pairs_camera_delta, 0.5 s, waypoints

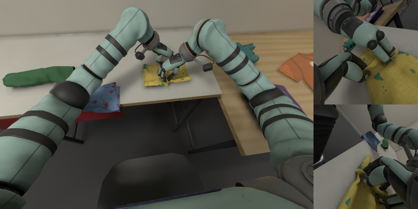R 45 -105 478, -6 44 90, -99 9 -11, 0, tips 13 37 102, 18 48 105, 3 49 104. L 32 -166 507, -1 43 90, -99 11 -7, 0, tips 13 -38 101, 15 -51 104, 2 -49 103. Base. Head -8 50. Camera 1244, 3 -44 -90

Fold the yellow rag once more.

R: position x=+0 y=-4 z=-7 rotation rx=-0.1 ry=+0.5 rz=-0.3 thumb thumb_x=+4 thumb_y=+26 thumb_z=-16 index index_x=-2 index_y=-21 index_z=-10 middle middle_x=+1 middle_y=-10 middle_z=-5 | L: position x=+0 y=-5 z=-6 rotation rx=-0.1 ry=-1.0 rz=+0.4 thumb thumb_x=+4 thumb_y=-23 thumb_z=-14 index index_x=+1 index_y=+20 index_z=-9 middle middle_x=+1 middle_y=+9 middle_z=-4 | base forward=+0 left=+0 turn_left=+0.0
